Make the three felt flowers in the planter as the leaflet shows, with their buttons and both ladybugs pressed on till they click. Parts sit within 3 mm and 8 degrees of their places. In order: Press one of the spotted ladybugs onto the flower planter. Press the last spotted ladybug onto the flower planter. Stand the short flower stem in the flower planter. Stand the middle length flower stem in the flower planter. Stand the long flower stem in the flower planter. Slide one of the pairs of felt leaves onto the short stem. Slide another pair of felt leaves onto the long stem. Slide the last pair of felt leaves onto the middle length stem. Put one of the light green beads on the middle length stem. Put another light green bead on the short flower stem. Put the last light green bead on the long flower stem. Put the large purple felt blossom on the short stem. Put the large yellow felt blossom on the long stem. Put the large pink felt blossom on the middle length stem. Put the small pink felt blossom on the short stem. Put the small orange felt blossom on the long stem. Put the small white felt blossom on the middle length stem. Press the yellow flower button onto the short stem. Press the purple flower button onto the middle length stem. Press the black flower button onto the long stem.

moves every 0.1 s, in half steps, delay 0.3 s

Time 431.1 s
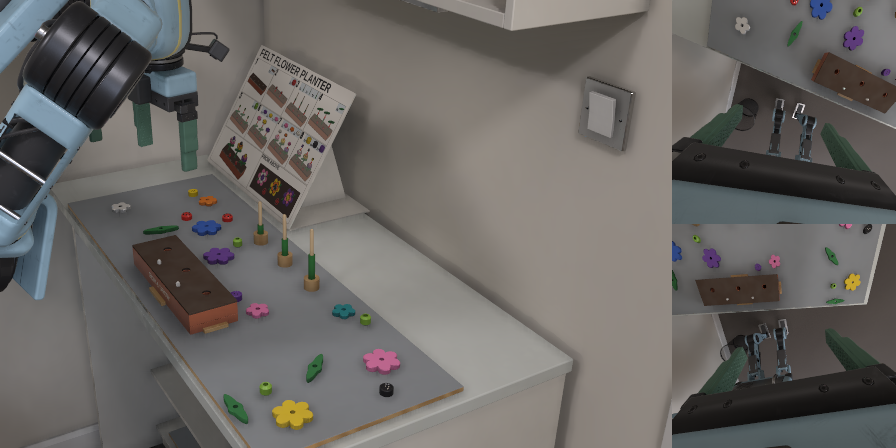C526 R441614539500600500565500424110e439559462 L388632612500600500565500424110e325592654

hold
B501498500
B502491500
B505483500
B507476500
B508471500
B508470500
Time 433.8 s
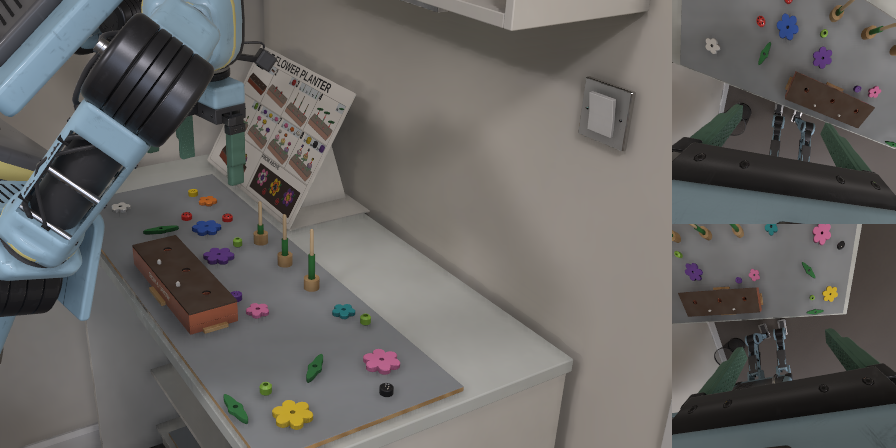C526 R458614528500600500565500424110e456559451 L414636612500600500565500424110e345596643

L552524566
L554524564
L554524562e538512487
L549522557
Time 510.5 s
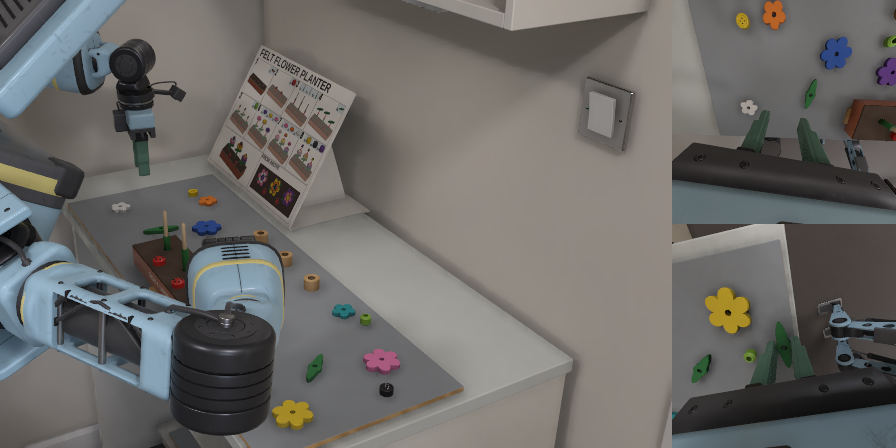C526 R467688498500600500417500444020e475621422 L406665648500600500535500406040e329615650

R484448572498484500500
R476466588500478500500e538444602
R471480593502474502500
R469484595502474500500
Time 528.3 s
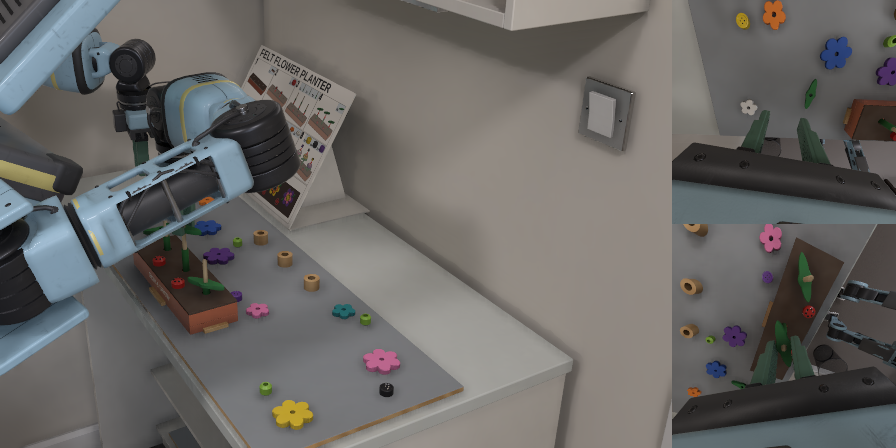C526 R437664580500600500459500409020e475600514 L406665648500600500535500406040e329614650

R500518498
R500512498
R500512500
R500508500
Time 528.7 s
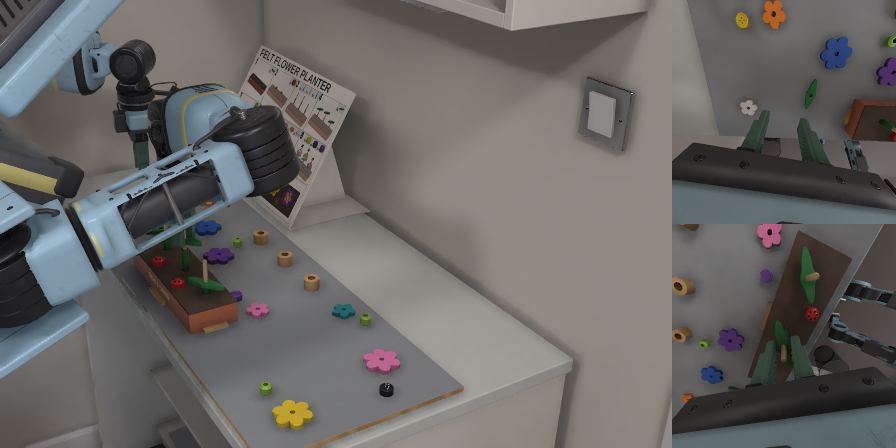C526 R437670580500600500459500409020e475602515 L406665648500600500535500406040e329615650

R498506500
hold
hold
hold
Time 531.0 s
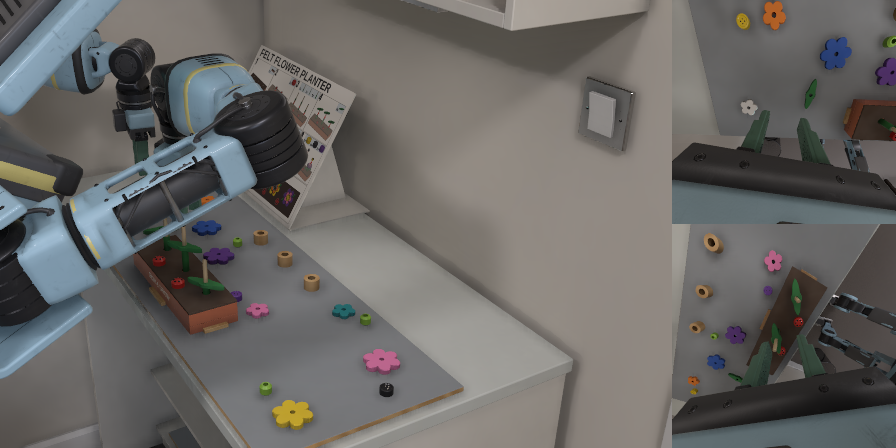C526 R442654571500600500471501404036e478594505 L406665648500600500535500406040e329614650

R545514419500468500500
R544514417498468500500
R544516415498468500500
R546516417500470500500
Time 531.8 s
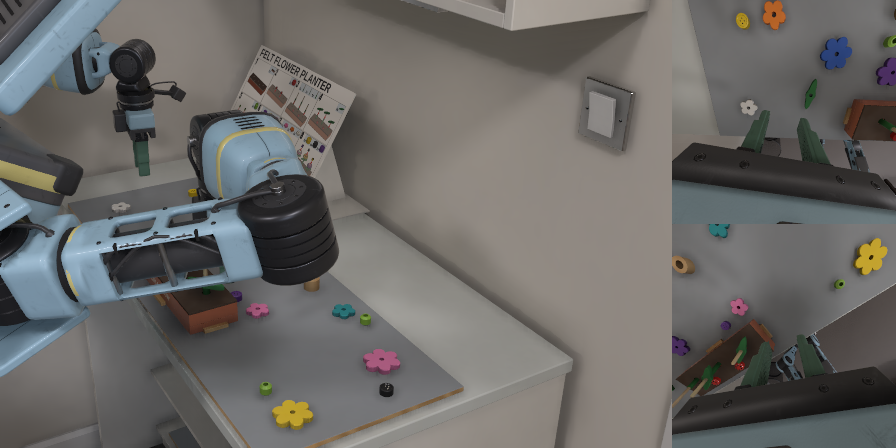C526 R462661535500600501518501402036e488605465 L406665648500600500535500406040e329614650

R541524421498470500500e472526411
R536540432500476500500
R527556449500482500500
R514562472498488500500
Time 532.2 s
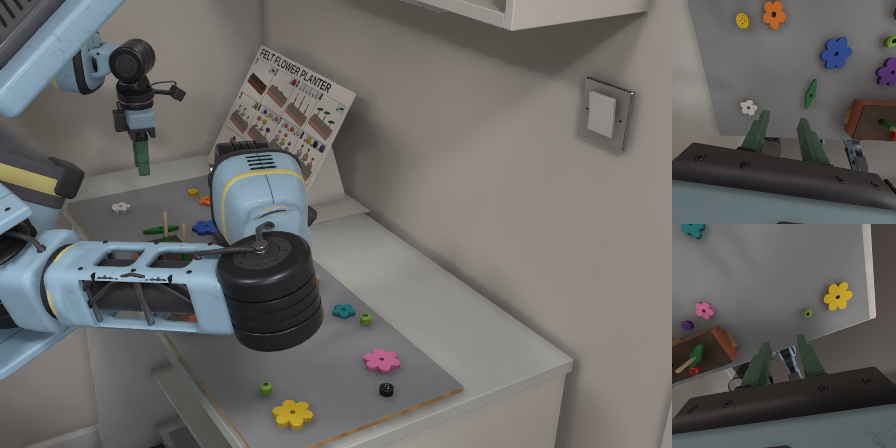C526 R471665517500600500540500409036e485612444 L406665648500600500535500406040e329615650

R506554489
R502540498
R500530500
R500522500
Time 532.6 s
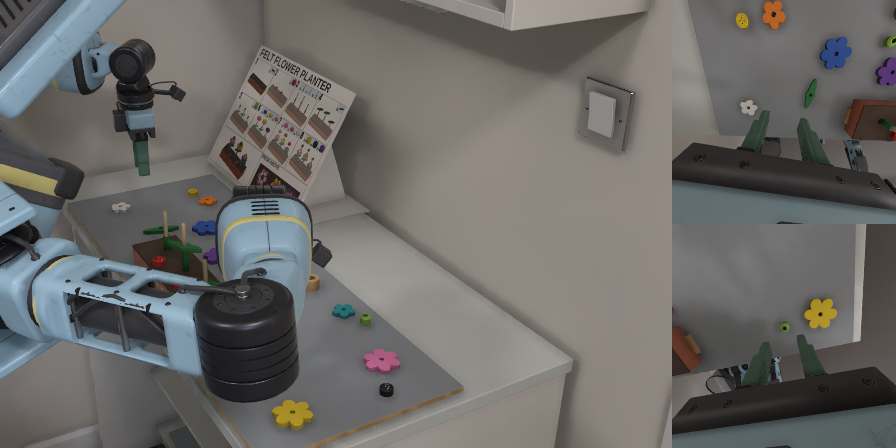C526 R476677508500600500551500414036e480618431 L406665648500600500535500406040e329615650

R502516500
R502512500
R500510500
hold
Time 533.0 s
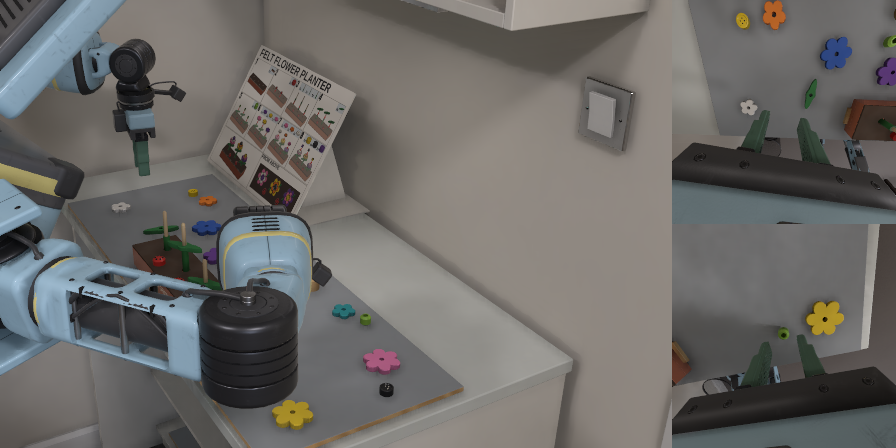C526 R476683508500600500551500414036e480620431 L406665648500600500535500406040e329615650

hold
hold
L505506495e504494499
L510512489
L515520480
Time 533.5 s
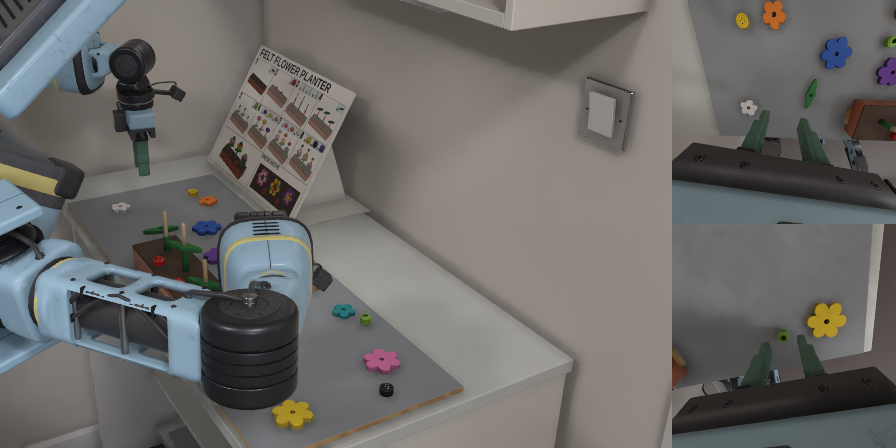C526 R476684508500600500551500414036e480621431 L406665648500600500535500406040e329615650

L520530472
L529542464
L532550458
L527552465
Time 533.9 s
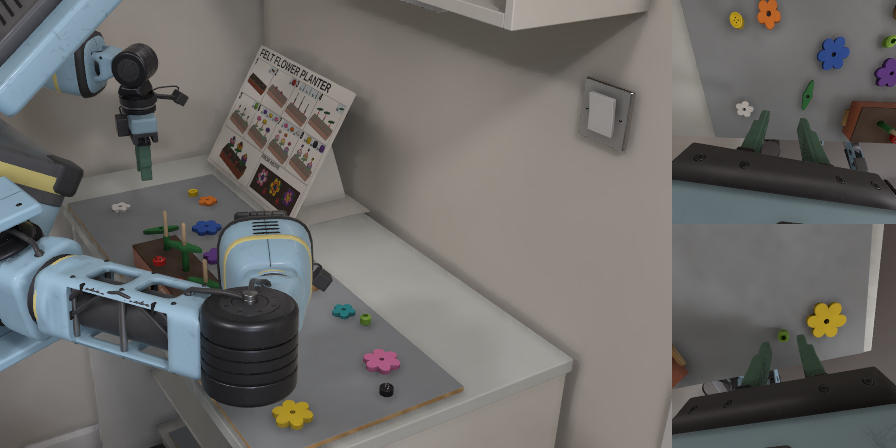C526 R476685508500600500551500414036e480620431 L407668645500600500535500407040e330615650

L517544478
L507536491
L503530496
L500524500e500502500
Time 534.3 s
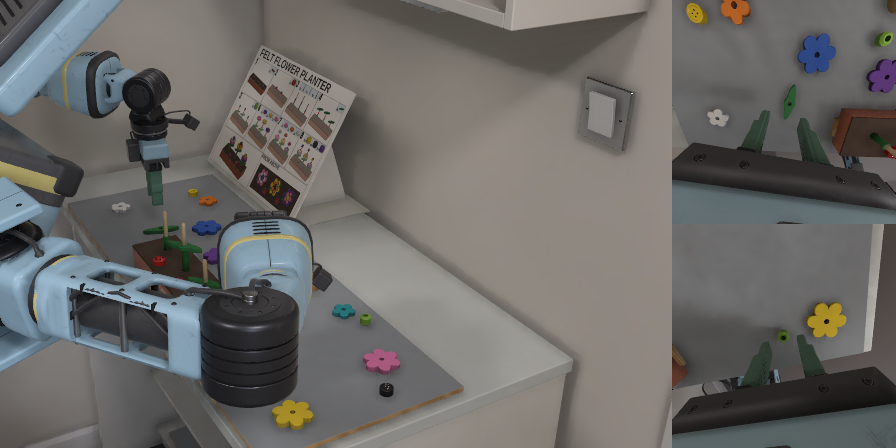C526 R476684508500600500551500414036e480620431 L414678637500600500535500406040e337619649

L500518500
L500512500
L500508500
L500504500
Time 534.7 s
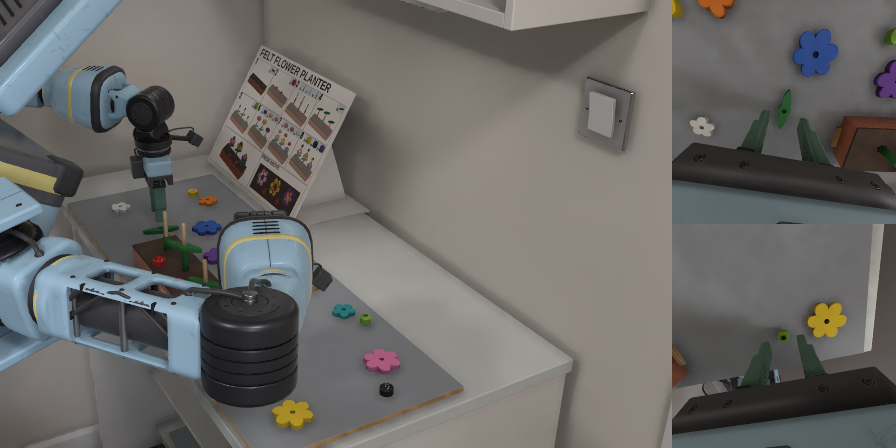C526 R476684508500600500551500414036e480620431 L415685636500600500535500406040e339622649

hold
hold
hold
L500506500
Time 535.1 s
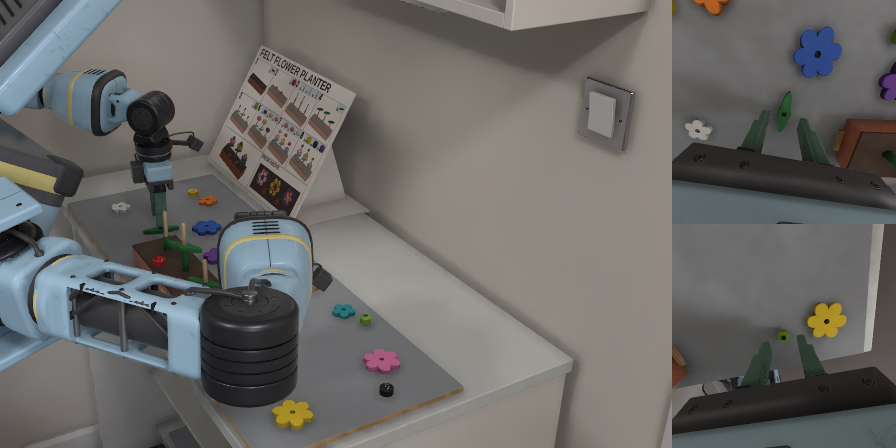C526 R476684508500600500551500414036e480620431 L415686636500600500535500406040e339622649

L502512500
L502518500
L502520498
L500518500
L500514500
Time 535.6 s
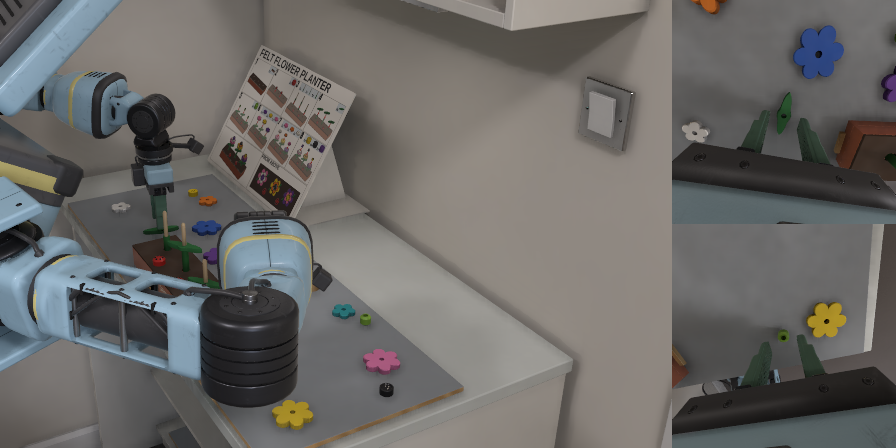C526 R476684508500600500551500414036e480620431 L415688636500600500535500406040e339623649

L500510500
L500508500
hold
hold
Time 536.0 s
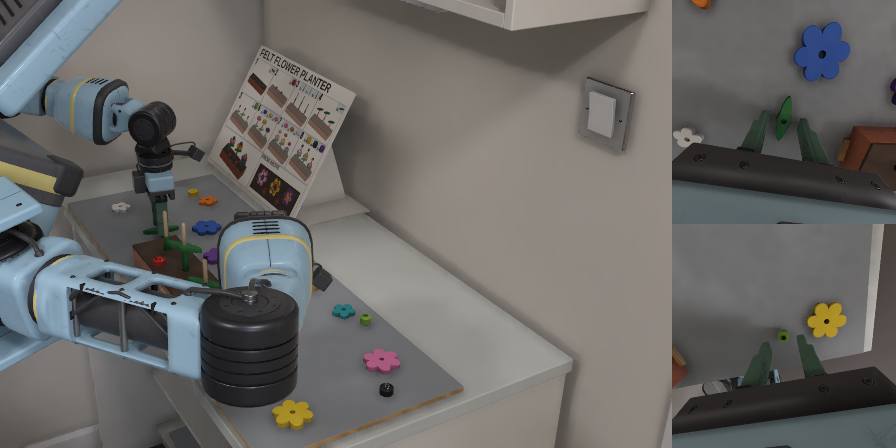C526 R476684508500600500551500414036e480620431 L415692636500600500535500406040e340625649

L500500500
hold
L500500500500500500495
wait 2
L500500500500500500495
hold
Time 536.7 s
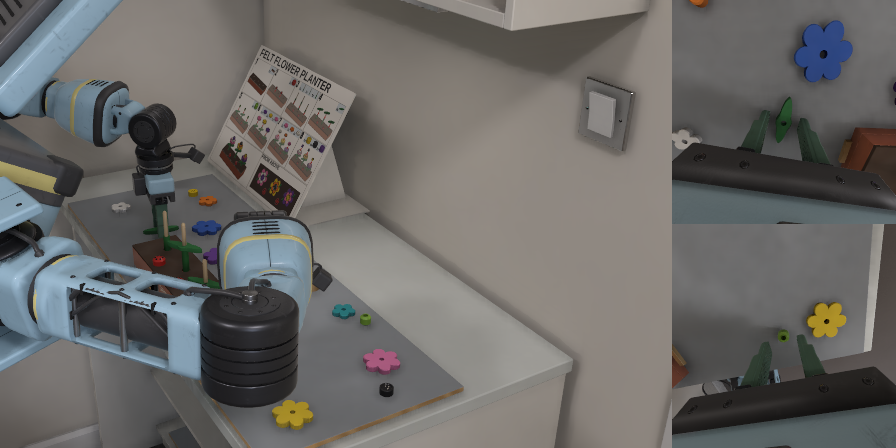C526 R476684508500600500551500414036e480620431 L415693636500600500535500406040e340625649

L500500500500500500495
hold
L500500500500500500495
hold
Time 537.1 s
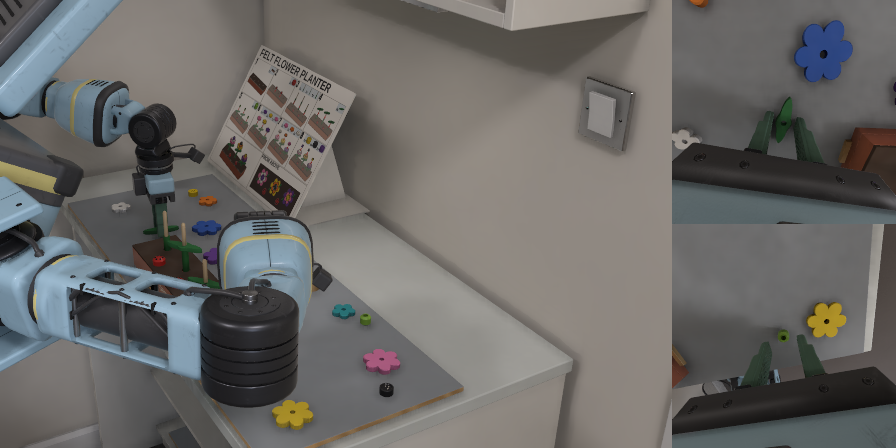C526 R476684508500600500551500414036e480620431 L415693636500600500535500406030e340625649

L500500500500500500495
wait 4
L500490500
L502478498
L502462498
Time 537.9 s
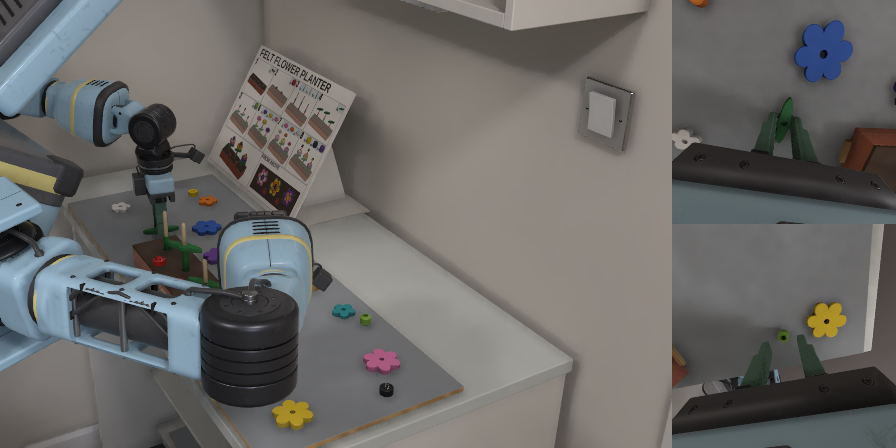C526 R476684508500600500551500414036e480620431 L415693636500600500535500406020e340625649

L500448498
L502430500
L502414498500502500500e500458498
L506408489500508500500
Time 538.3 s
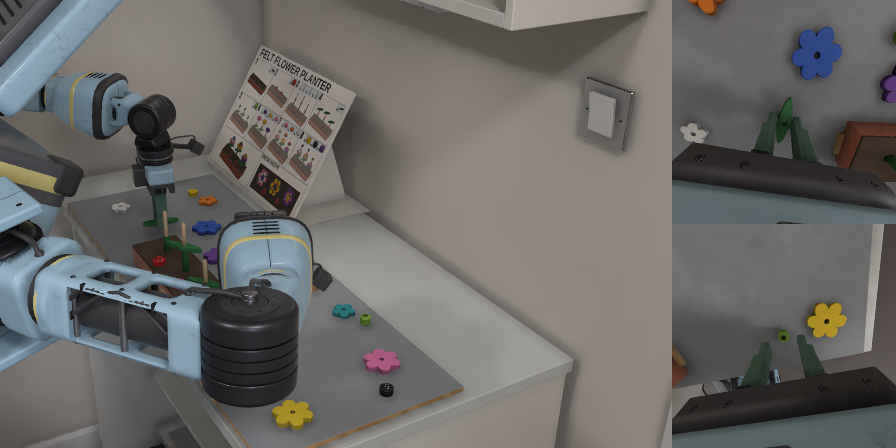C526 R476684508500600500551500414036e480620431 L415687636500600500535500406020e340623649

L505414476500514502500
L507434463500524502500
L511452451500532500500
L515470448500534500500e528476490
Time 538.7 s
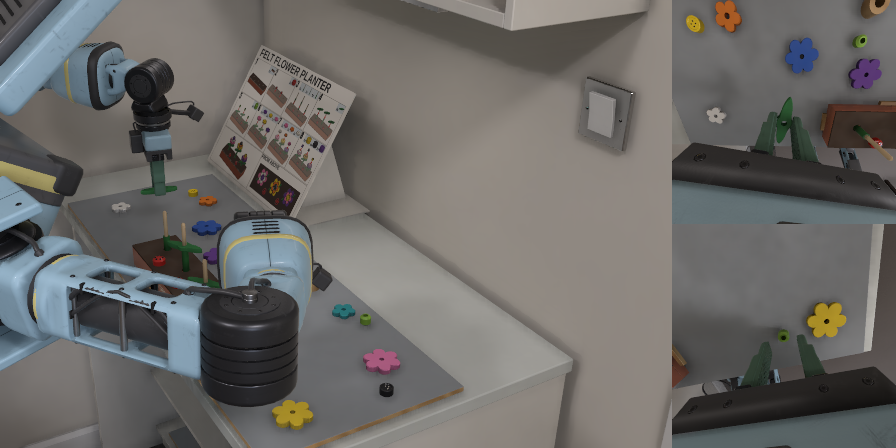C526 R476684508500600500551500414036e480620431 L416668634500600500532500405020e340616649

L517480448500534500500
L516490446500534500500
L514496445500532500500
L516498446500534500500
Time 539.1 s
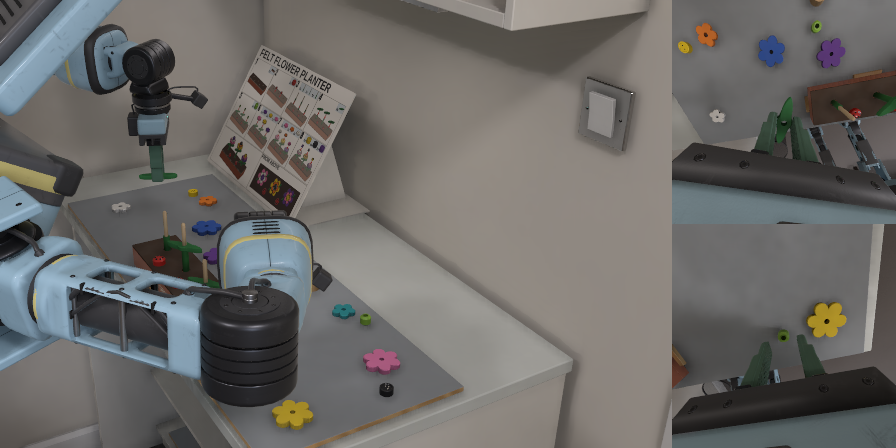C526 R476684508500600500551500414036e480620431 L419659624500600500509500400020e344610647

L516496446500534500500
L516496446500532500500
L513498449498530500500
L510502459498526500500
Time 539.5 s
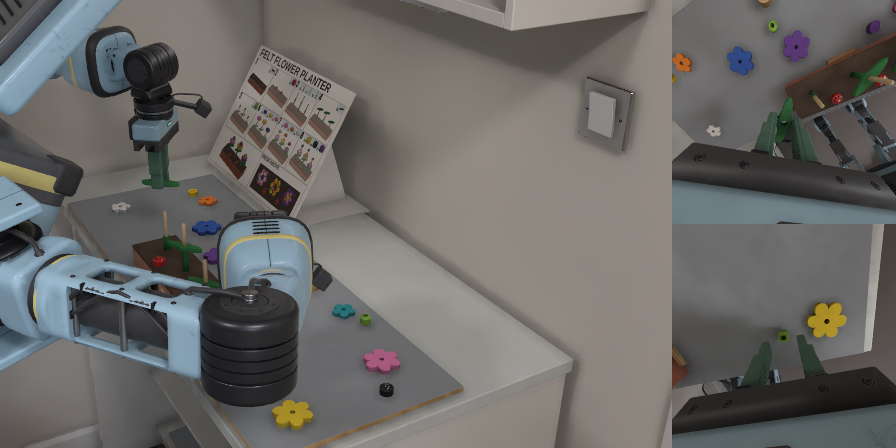C526 R476684508500600500551500414036e480620431 L422657612500600500483500401020e351609645

L506508469500518500500
L505514478500512500500
L504520484500510500500
L503520492
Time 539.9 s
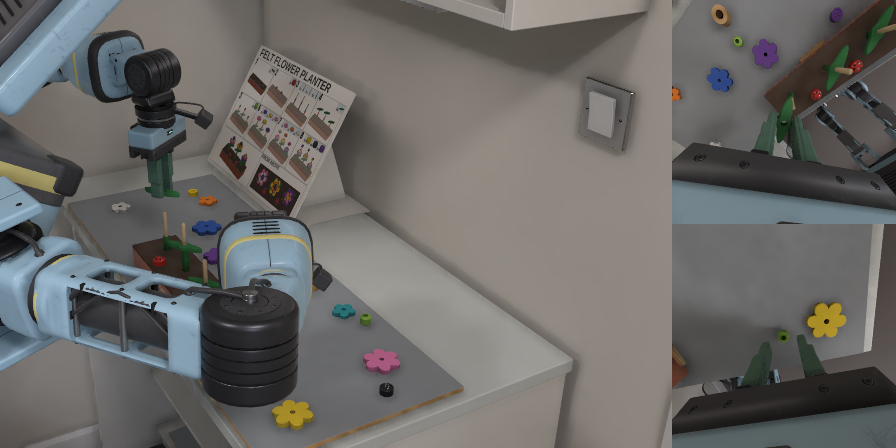C526 R476684508500600500551500414036e480620431 L424657602500600500464500407020e358609642

L500516498
L500512500
L500508500e498498502
L500504500
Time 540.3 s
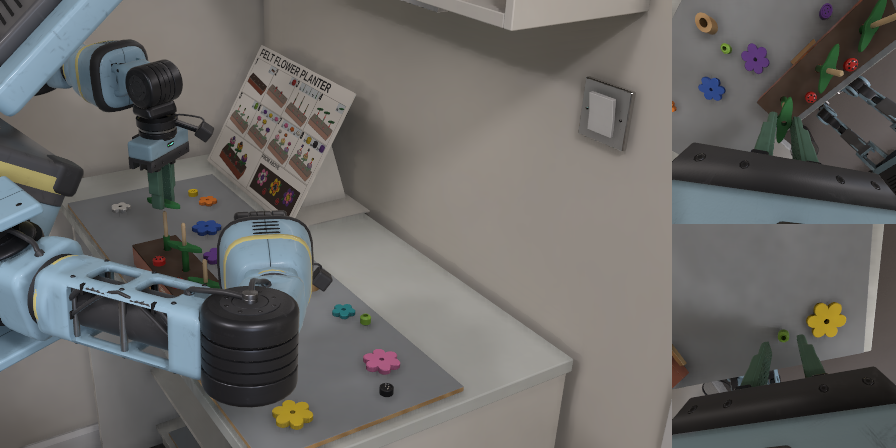C526 R476684508500600500551500414036e480620431 L425661599500600500458500409020e361611641

hold
hold
L500502500
L500504500
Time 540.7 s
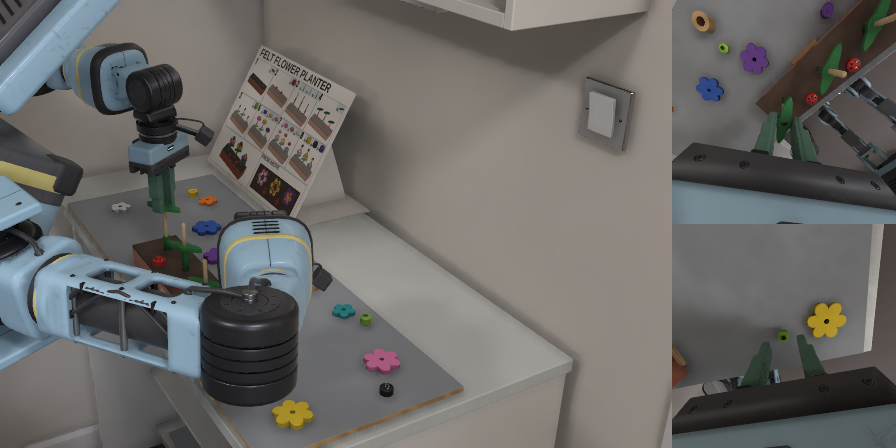C526 R476684508500600500551500414036e480620431 L425663599500600500458500409020e361611641

L500504500
L500504500
L500504500
L500506502
L500506502
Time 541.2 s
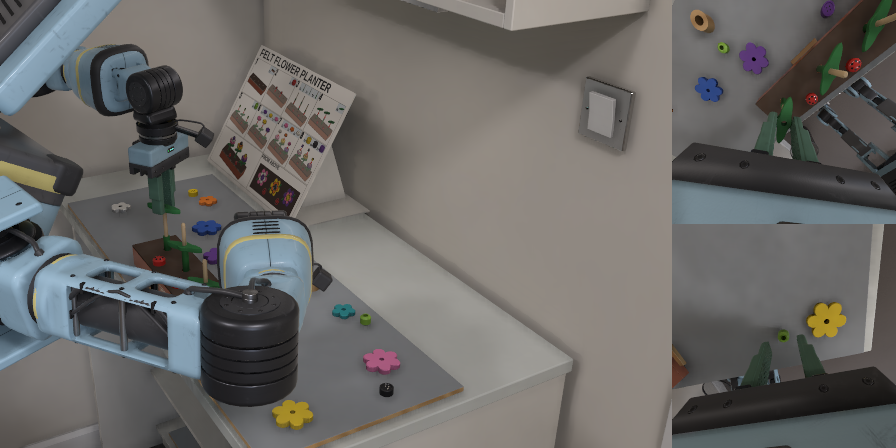C526 R476684508500600500551500414036e480620431 L425663599500600500458500409020e361611641

L500506500
L502504498
L502504498
hold
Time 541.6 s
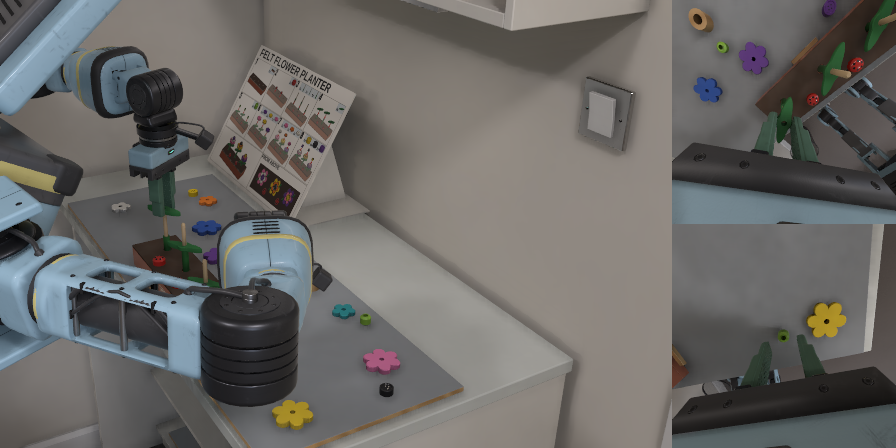C526 R476684508500600500551500414036e480620431 L425665599500600500458500409020e361612641

hold
hold
L500506502
L500512502
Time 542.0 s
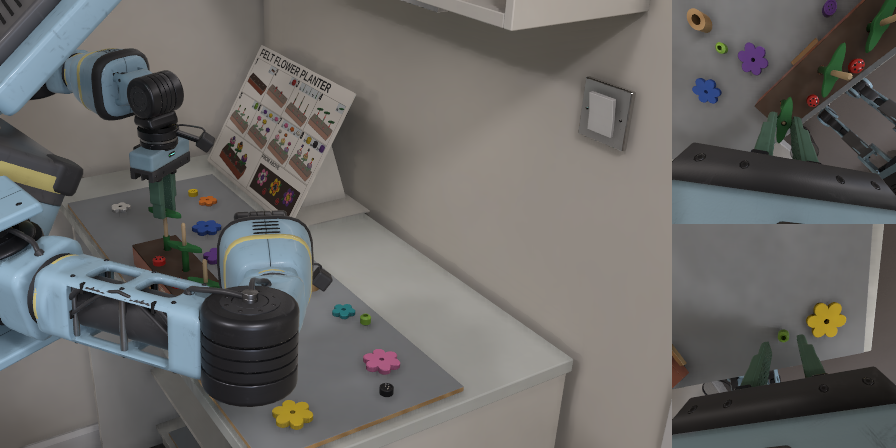C526 R476684508500600500551500414036e480620431 L425665599500600500458500409020e361612641

L500518500
L500522500
L500524500
L500524502
L500524500
